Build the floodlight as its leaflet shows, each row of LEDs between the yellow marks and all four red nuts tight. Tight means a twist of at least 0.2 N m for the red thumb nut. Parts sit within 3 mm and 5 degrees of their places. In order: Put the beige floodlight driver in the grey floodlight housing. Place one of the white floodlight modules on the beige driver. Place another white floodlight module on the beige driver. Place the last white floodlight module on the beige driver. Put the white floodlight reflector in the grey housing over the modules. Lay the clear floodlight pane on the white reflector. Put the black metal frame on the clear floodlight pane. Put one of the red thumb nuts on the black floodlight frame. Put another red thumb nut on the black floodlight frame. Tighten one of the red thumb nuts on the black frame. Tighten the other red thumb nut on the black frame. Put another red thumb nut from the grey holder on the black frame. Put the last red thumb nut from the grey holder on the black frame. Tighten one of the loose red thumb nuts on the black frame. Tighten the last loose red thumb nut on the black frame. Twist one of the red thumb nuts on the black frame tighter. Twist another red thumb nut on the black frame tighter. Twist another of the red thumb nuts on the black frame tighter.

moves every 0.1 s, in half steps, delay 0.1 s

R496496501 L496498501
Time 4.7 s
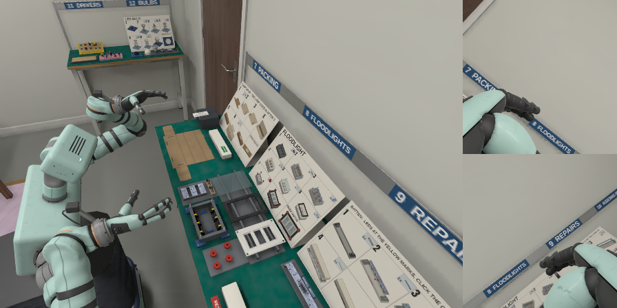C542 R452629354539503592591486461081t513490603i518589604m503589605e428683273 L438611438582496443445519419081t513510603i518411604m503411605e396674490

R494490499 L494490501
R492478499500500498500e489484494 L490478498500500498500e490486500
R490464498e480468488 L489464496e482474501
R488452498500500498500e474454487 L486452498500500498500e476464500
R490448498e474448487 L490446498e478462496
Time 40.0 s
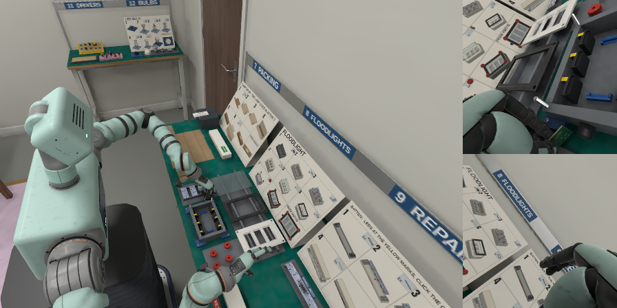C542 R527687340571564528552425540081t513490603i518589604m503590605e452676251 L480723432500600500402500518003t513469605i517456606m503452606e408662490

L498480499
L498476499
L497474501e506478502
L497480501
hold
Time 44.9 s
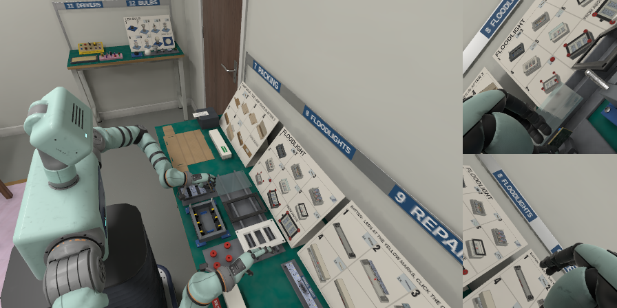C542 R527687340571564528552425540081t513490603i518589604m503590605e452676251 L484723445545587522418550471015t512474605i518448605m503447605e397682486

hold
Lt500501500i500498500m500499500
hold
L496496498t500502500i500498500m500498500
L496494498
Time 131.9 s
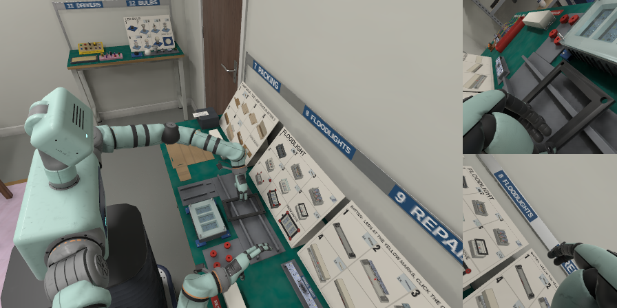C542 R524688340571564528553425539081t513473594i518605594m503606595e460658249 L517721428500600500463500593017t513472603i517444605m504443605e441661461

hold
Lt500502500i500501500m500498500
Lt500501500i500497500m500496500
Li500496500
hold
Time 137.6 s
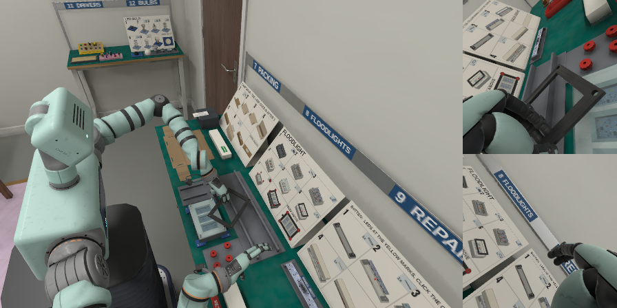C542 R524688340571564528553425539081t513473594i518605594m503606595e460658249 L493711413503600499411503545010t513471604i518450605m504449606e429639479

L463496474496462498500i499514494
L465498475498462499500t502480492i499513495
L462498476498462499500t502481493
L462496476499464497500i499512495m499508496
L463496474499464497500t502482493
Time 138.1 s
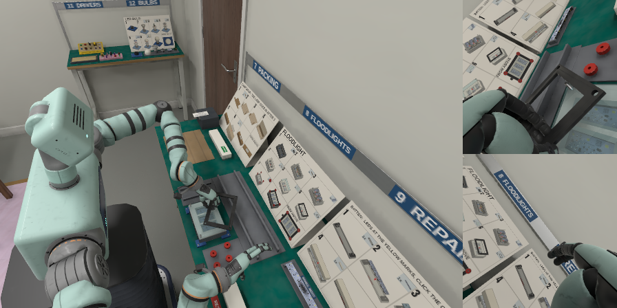C542 R524688340571565528553425539081t513473594i518605594m503606595e460658249 L483710406505600499401505510010t513471604i518449605m504449606e432645476

L463498474498464499500
L462498476500464500500e535504458
L462498476500462500500e537500453
L464498476500464500500e535500452
L467498480500470500500t502480492i499513495m501508496
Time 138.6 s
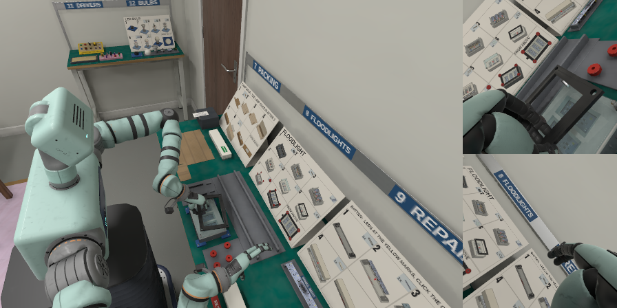C542 R524688340571564528553425539081t513473594i518605594m503606595e460658249 L473710399506600499403506475010t513472604i518449605m503449605e441647465

L478498486500480500500
hold
L496498500
hold
hold
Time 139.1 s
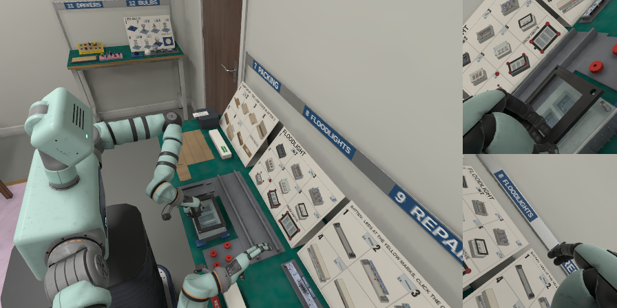C542 R524688340571565528553425539081t513473594i518605594m503606595e460658249 L471711397506600500406506467010t513471604i518449605m504449605e444646461

L497496501501498498500
L498498499
L498504499503500497500
L496510500504498495500
L496512500504498495500
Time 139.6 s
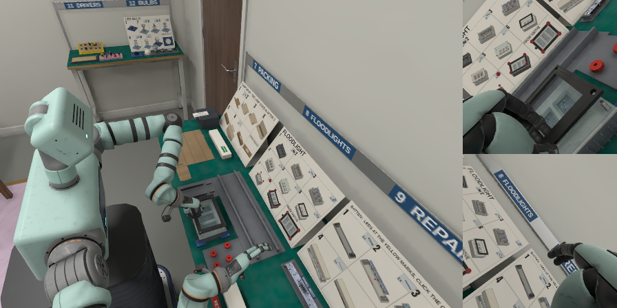C542 R524688340571565528553425539081t513473594i518605594m503606595e460658249 L471712397508600502407508465010t513471604i518449605m504449605e444647459

L496510498507500494500
L496504498
hold
hold
hold
hold
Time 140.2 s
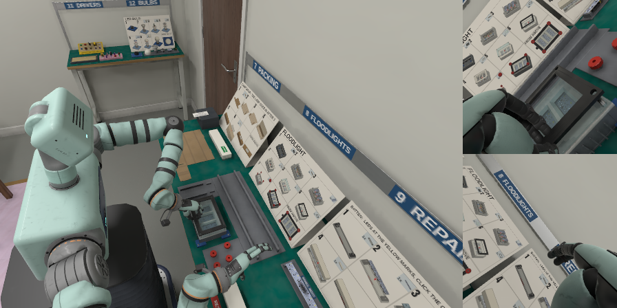C542 R524688340571565528553425539081t513473594i518605594m503606595e460658249 L471714397511599505407511466010t513471604i518449605m504449605e445649457

L498498504
hold
hold
hold
L496500500
L496504500
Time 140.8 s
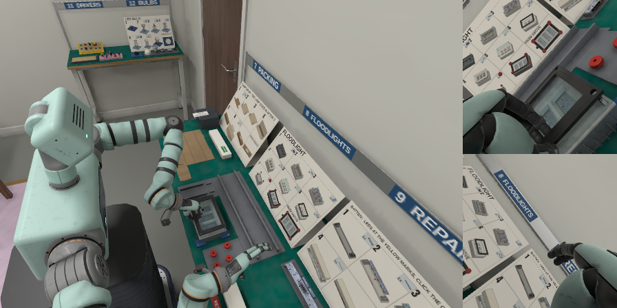C542 R524688340571565528553425539081t513473594i518605594m503606595e460658249 L471714397511599505407511466010t513471604i518449605m504449605e445649457

L497504501
L497504501498500499500
hold
hold
hold
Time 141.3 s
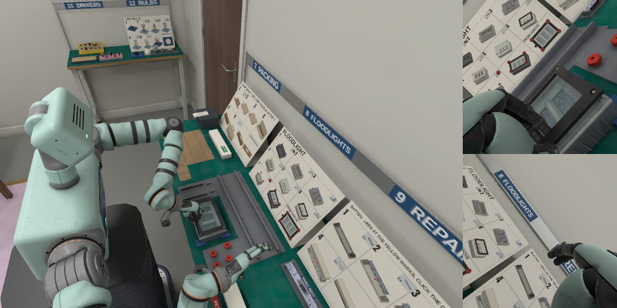C542 R524688340571565528553425539081t513473594i518605594m503606595e460658249 L470716397511599504407511465010t513471604i518449605m504449605e445650457

L498504499499500502500
L498508499498502504500
L497504501
hold
hold
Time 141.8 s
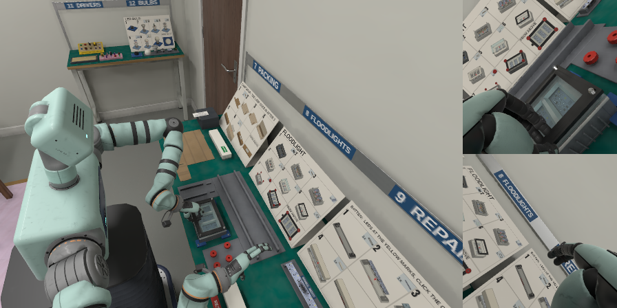C542 R524688340571565528553425539081t513473594i518605594m503606595e460658249 L471718397509600503406509466010t513471604i518449605m504449605e445651458

L497496501500500500500
hold
R497498503499500502500t500503502i500497502m500497502 L497498501t501485494i499511496m500507497
R486504512495500511500t500505504i500495504m500495504 L497498501500500500500t500495499i500504499m500502499
R476510520490498520500t500507505i500493505m500492505 Lt500501500i500499500m500499500
R471514527487498525500t500510506i500489507m500488507 Lt500501500i500499500
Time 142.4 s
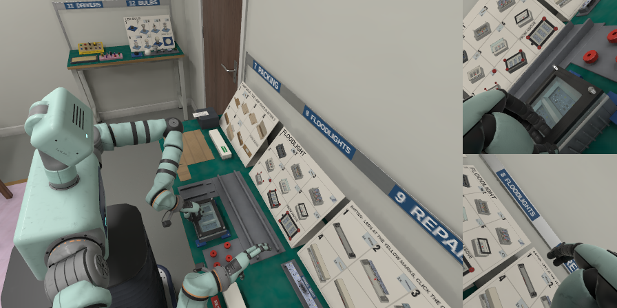C542 R522689342567569526557429541081t513476596i518602597m503603598e462658251 L471718397508600503406509466011t513472604i517449605m503449605e444651458

R467518532488498530500t500509505i500487508m500487507 L497492501t500501500i500498500m500498500
R465520533487498531500i500488506m500488505e532500527 L498474499t500502500i500498500m500498500
R463520532485498531500t500505502i500488503m500489502 L497454503t500506500i500494500m500494500
R465520531485498531500t500506503i500490502m500489501 L496444520501500498500t500509500i500492500m500492500
R467520532486498533500t500510503i500490500m500488500 L495446543502502496500
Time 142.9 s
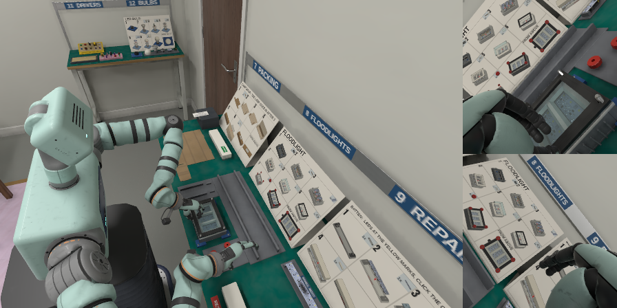C542 R513696350544588517573453550081t513487602i518584605m503585605e470659258 L470711398509600503406509466020t513477605i517444605m503444606e444645460

R467520536485494531500t500510502i500488500m500488500 L494458571502502494500
R470518540486488529500t500509501i500488500m500488500 L494472593503502493500
R477516540486482522500t500510500i500489500m500490500 L492480601506502492500
R485512541489474517500t500512500i500495500m500495500 L492480603506504492500
R490508539489470515500t500512500i500497500m500496500 L492480601505504493500
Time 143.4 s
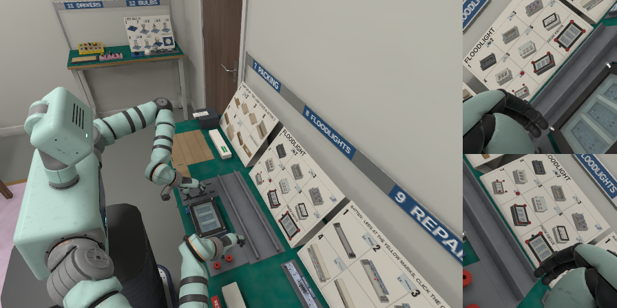C542 R506703360519598508575480563054t513501604i518568605m503568605e479661268 L470702421515599506406516469031t513483604i517439605m503439606e424639483

R490508539490470513500t500502500i500498500m500499500 L493480599506502492500
R492508540492470514500t500504500i500495500m500496500 L493480599504502491500e392472550
R493510538492470514500t500503500i500499500m500499500 L495480600504504491500e391470539
R491518537493472512500t500503500i500499500 L494478593509504484500e400482526
R492528534494476510500t500508500i500497500m500499500 L495478580513502475500
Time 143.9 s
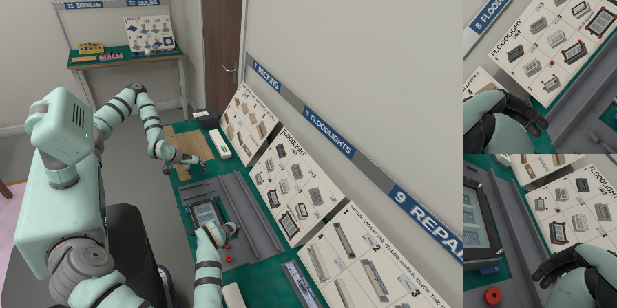C542 R503707371504600502555496583042t513510605i518564605m503565605e485662277 L469697449524597510407526474031t513483604i517439605m503439606e394632496

R495544517495486507500t500502500i500501500m500501500 L498480562514504471500
R498552504i500502500 L499482549515504469500
R498534499t500499500 L497482542516502468500
L498482540517504466500
L498482540517504466500
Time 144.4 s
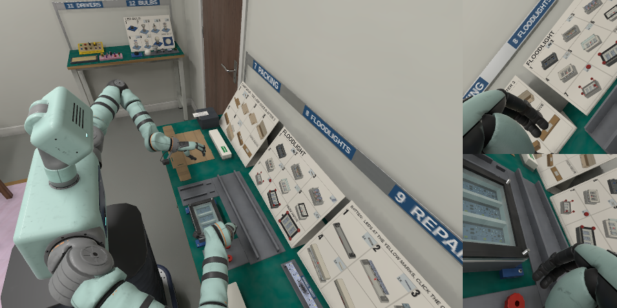C542 R503717375500600499548501588040t513513605i518565605m503566605e486667281 L470692465551584521418554482031t513483604i517439605m503439606e379634498

L498484540516504468500
L500486537514504471500
L499488528510502476500
L498490514505502487500
L498494504
